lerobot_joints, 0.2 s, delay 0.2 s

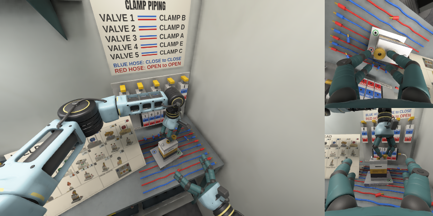R joints -38 37 -22 134 10 10 92, 357 -65 1011, 77 64 7, 64 -77 0, 112, tips 19 -66 131, 19 66 131, -19 66 131, -19 -66 131. L joints 88 16 -91 79 -91 88 -151, 509 28 1007, 0 0 -100, -84 55 0, 32, tips 19 24 131, 19 -24 131, -19 -24 131, -19 24 131. Torso joints 759. Base. Camera 138 13 1471, 77 12 -62, 16 -99 0
{"right_j1.pos": -38.2, "right_j2.pos": 37.0, "right_j3.pos": -21.9, "right_j4.pos": 134.3, "right_j5.pos": 9.8, "right_j6.pos": 9.5, "right_j7.pos": 92.3, "right_grip.pos": 100, "right_thumb_x.pos": 18.6, "right_thumb_y.pos": -65.9, "right_thumb_z.pos": 131.1, "right_index_x.pos": 18.6, "right_index_y.pos": 65.8, "right_index_z.pos": 131.2, "right_middle_x.pos": -18.6, "right_middle_y.pos": 65.8, "right_middle_z.pos": 131.2, "right_ring_x.pos": -18.6, "right_ring_y.pos": -65.8, "right_ring_z.pos": 131.2, "left_j1.pos": 88.4, "left_j2.pos": 16.1, "left_j3.pos": -91.2, "left_j4.pos": 78.7, "left_j5.pos": -91.4, "left_j6.pos": 87.9, "left_j7.pos": -150.8, "left_grip.pos": 29, "left_thumb_x.pos": 18.5, "left_thumb_y.pos": 24.0, "left_thumb_z.pos": 131.0, "left_index_x.pos": 18.6, "left_index_y.pos": -24.2, "left_index_z.pos": 131.2, "left_middle_x.pos": -18.6, "left_middle_y.pos": -23.9, "left_middle_z.pos": 131.2, "left_ring_x.pos": -18.6, "left_ring_y.pos": 23.8, "left_ring_z.pos": 130.8, "t1.pos": 759.1, "forward.pos": 0.0, "left.pos": 0.0, "turn_left.pos": 0.0}

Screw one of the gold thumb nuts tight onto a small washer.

{"right_j1.pos": -38.2, "right_j2.pos": 37.0, "right_j3.pos": -21.9, "right_j4.pos": 134.3, "right_j5.pos": 9.8, "right_j6.pos": 9.5, "right_j7.pos": 92.3, "right_grip.pos": 100, "right_thumb_x.pos": 18.6, "right_thumb_y.pos": -65.8, "right_thumb_z.pos": 131.2, "right_index_x.pos": 18.6, "right_index_y.pos": 65.7, "right_index_z.pos": 131.2, "right_middle_x.pos": -18.6, "right_middle_y.pos": 65.7, "right_middle_z.pos": 131.2, "right_ring_x.pos": -18.6, "right_ring_y.pos": -65.7, "right_ring_z.pos": 131.2, "left_j1.pos": 88.6, "left_j2.pos": 17.1, "left_j3.pos": -90.9, "left_j4.pos": 80.9, "left_j5.pos": -91.3, "left_j6.pos": 88.4, "left_j7.pos": -131.4, "left_grip.pos": 28, "left_thumb_x.pos": 18.5, "left_thumb_y.pos": 24.3, "left_thumb_z.pos": 131.2, "left_index_x.pos": 18.6, "left_index_y.pos": -24.1, "left_index_z.pos": 131.3, "left_middle_x.pos": -18.6, "left_middle_y.pos": -23.8, "left_middle_z.pos": 131.1, "left_ring_x.pos": -18.6, "left_ring_y.pos": 23.9, "left_ring_z.pos": 130.8, "t1.pos": 759.1, "forward.pos": -0.1, "left.pos": 0.1, "turn_left.pos": 0.0}
